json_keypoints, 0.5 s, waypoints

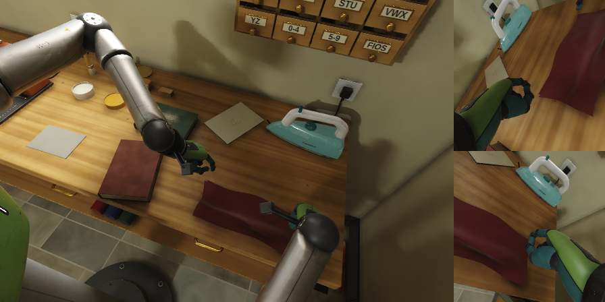R 694 -72 56, -8 -8 -99, 72 68 -11, 0, tips 33 78 94, 28 109 122, 5 40 64, -10 38 59, -22 38 55. L 481 184 51, -14 -4 -99, -94 -31 15, 0, tips 33 -78 94, 28 -108 122, 6 -40 64, -10 -38 58, -22 -38 54. Camera 416 -225 696, 23 57 -79, 95 -31 6
{"right": {"points": [703.1, -62.6, 175.5, 686.5, -79.0, 57.3, 701.0, -65.3, 55.1], "thumb": [32.8, 77.9, 94.0], "index": [27.8, 109.1, 122.1], "middle": [5.3, 40.2, 63.9], "ring": [-10.0, 37.8, 58.9], "little": [-22.1, 37.6, 54.5]}, "left": {"points": [497.9, 189.2, 169.9, 471.8, 180.8, 52.6, 490.6, 186.9, 49.7], "thumb": [33.0, -78.1, 94.4], "index": [28.3, -107.7, 122.0], "middle": [5.7, -40.1, 64.0], "ring": [-9.6, -37.6, 58.3], "little": [-21.8, -37.8, 54.2]}}

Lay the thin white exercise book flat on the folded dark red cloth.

{"right": {"points": [677.2, -40.2, 201.6, 670.0, -48.2, 81.6, 683.4, -33.3, 81.5], "thumb": [32.8, 77.8, 94.0], "index": [28.5, 109.6, 121.1], "middle": [5.3, 39.5, 64.7], "ring": [-10.0, 37.9, 58.9], "little": [-21.9, 37.6, 54.9]}, "left": {"points": [551.3, 265.8, 179.3, 541.8, 262.6, 59.3, 560.8, 268.7, 59.3], "thumb": [32.8, -78.2, 95.0], "index": [28.7, -109.1, 121.6], "middle": [5.7, -40.3, 64.3], "ring": [-9.7, -38.1, 58.2], "little": [-21.3, -38.0, 54.7]}}
